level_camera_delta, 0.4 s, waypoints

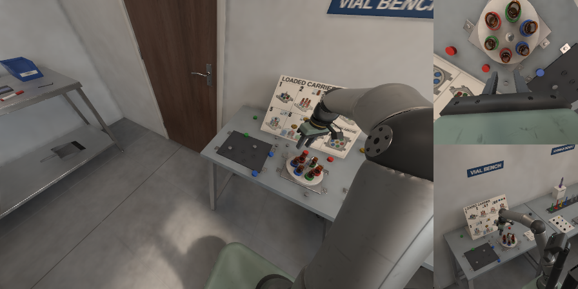R 383 464 439, -1 100 4, -97 0 -23, 35. Base. Camera 557, 0 72 69, 100 0 0

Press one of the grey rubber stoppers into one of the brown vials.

R489540569502500500500 B500500500
